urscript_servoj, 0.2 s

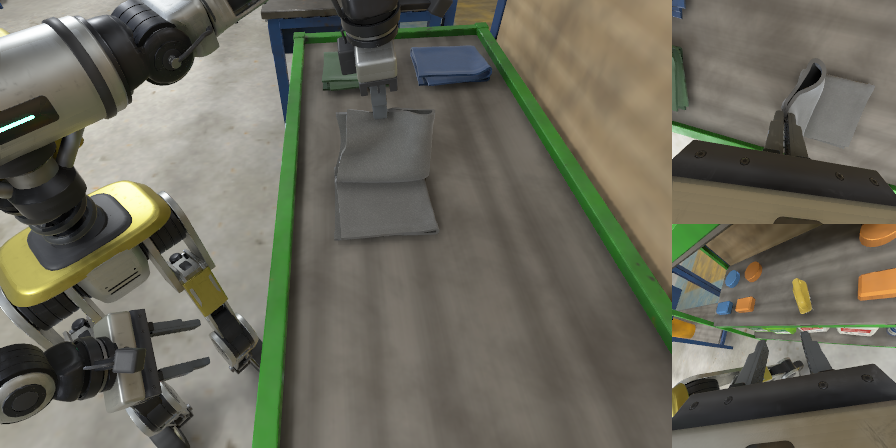R joints 74 42 -109 127 -130 26 -138, 303 20 914, 8 74 -66, 85 -40 -34, 46. L joints -11 103 28 119 -80 106 -103, 321 409 1125, -3 22 -98, 70 -70 -17, 4. Torso joints 457. Camera 637 2 1449, -48 46 -75, 72 69 -4
servoj([1.2875, 0.7413, -1.9059, 2.2133, -2.2678, 0.4602, -2.4108]) # right
rq_move(148) # right
servoj([-0.1957, 1.8012, 0.4903, 2.0727, -1.4014, 1.8509, -1.7981]) # left
rq_move(245) # left
set_torso([0.457])

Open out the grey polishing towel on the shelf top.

servoj([1.2867, 0.7414, -1.9046, 2.2142, -2.2701, 0.4621, -2.4091]) # right
servoj([-0.1344, 1.7083, 0.4702, 2.0993, -1.4626, 1.9170, -1.8127]) # left
rq_move(248) # left
